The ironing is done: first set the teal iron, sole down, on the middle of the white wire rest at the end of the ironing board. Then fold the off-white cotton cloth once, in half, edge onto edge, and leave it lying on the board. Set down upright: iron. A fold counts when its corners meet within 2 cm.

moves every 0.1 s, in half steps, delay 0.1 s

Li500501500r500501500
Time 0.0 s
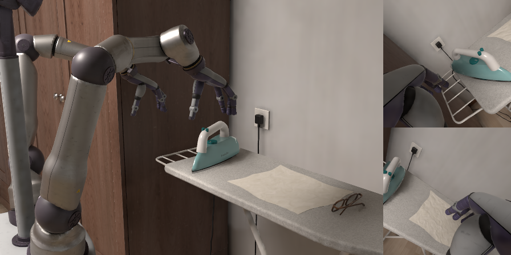C515 R513580599499600500583501556105t516488636i528615637m506616638r482616634 L459597688500600500417500444105t517512636i528385637m505384638r482384634

L512500497504506502500t500498501m500501500r500502500
L531498489508518506500t500493502i500504501m500503500r500504500
L547498483511526509500t500499500i500503501m500501500
L553498484515528511500t500495501i500506501m500502500r500505500
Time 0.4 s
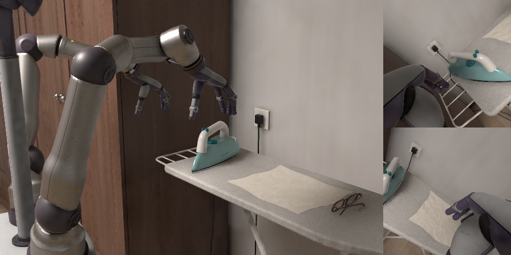C515 R513580599500600500583501556105t516488636i528615637m506616638r482616634 L464597687498600504412500452104t517508637i528388638m505386638r483387634

L555498483515528511500t500499500i500503500m500503500r500502500
L555498483515530511500t500496501i500501500m500501500r500504500
L556498481515532511500t500489502i500504501m500503500r500503500
L554498482513530510500t500497500i500503500m500505500r500503500
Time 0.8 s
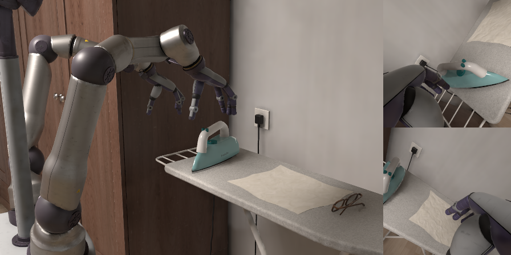C515 R513580599500600499583501556105t516488636i528615637m506616638r482616634 L477596683491598518403496475096t517503638i528392639m506388638r483392634

L554498482513530510500t500500499r500504500
L554498482515530511500t500502498i500501499m500505500
L554498482515530511500t500499499i500503499m500505500r500504500
L555500483515530511500t500496500i500504500m500505500r500503500
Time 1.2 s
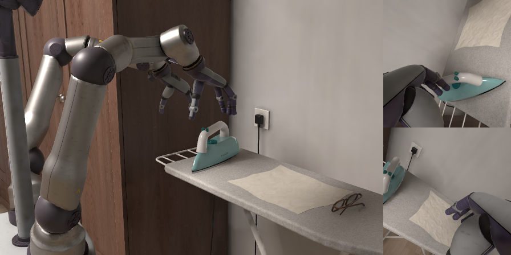C515 R513580599500600499583501556105t516488636i528615637m505616638r482616634 L488596679488594531401489497089t517501637i527396638m506395638r483396634

L554502486515530511500t500495500i500505500m500505500r500505500
L554504486515530511500i500503500m500501500r500505500
L551506487514528508500t500489501i500507501m500503500r500505500
L552508490515530511500t500498500i500502500m500503500r500502500
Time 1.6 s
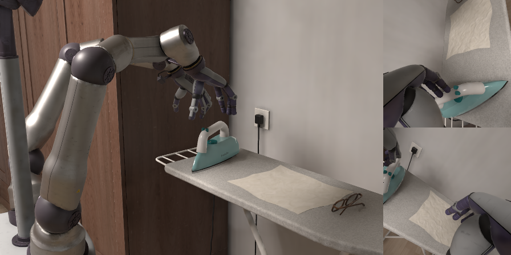C515 R513580599500600499583501556105t516488636i528615637m506616638r482616634 L500596677489589544404480517077t517494637i527402638m505399638r484402634

L551510494515530511500t500497500i500504500m500505500r500504500
L552516496515530511500t500499499m500505500r500504500
L547524503514528508500t500497500i500504500m500505500r500505500
L547534512514526508500t500496500i500504500m500505500r500504500
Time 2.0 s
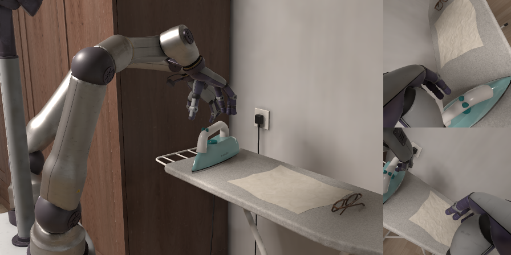C515 R513580599500600499583501556105t516488636i528615637m505616638r482616634 L510599676493584554410471534069t517491637i526405638m505405638r484406634

L539534517512522507500t500496500i500504500m500505500r500504500
L531532514508518508500t500496500i500504500m500504500
L519520511505512504500t500495500i500503500
L508510506t500488499i500507499m500504499
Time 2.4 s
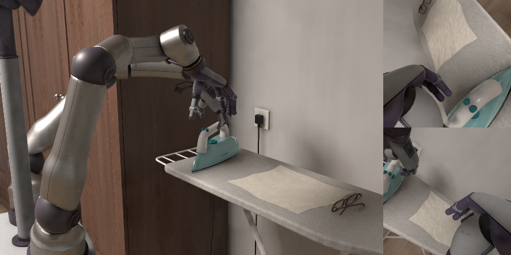C515 R513580599500600499583501556105t516488636i528615637m505616638r482616634 L518606680497579561419462545058t517486637i526411638m505410638r485410634

Lt500499500i500501500m500501500
Lt500504500
Lt499504500i500499500m500501500r500502500
L501508507502500501500
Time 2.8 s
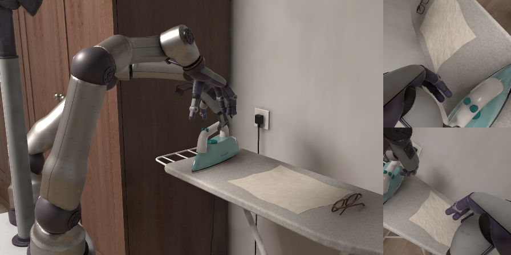C515 R513580599499600500583501556105t516488636i528615637m506616638r482616634 L518606680498579562419463545055t517484637i526413638m505412638r485411634

L500524520503500503500m500501500r500501500
L500538530t500499500r500503500
L500546535503500503500t501494500i500503500m500501500r500505500
L500544535502500505500t500497500m500502500r500502500
